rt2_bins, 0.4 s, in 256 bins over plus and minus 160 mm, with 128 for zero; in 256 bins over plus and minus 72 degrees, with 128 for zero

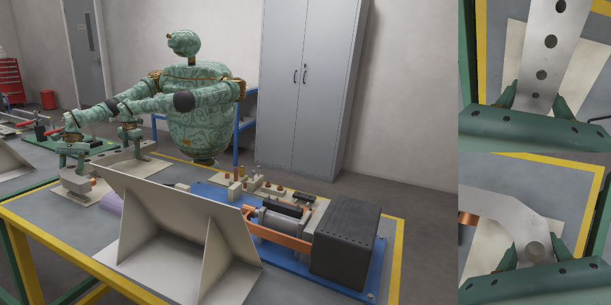R 719 -116 53, 37 19 -91, 46 -89 1, 57. L 437 -93 48, 0 0 -100, 0 100 0, 60. Base. Camera 1293 928 545, -80 -47 -36, -51 86 2

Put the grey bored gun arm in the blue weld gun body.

0 128 127 151 128 128 128 147 128 128 153 128 128 128 139 128 128 128
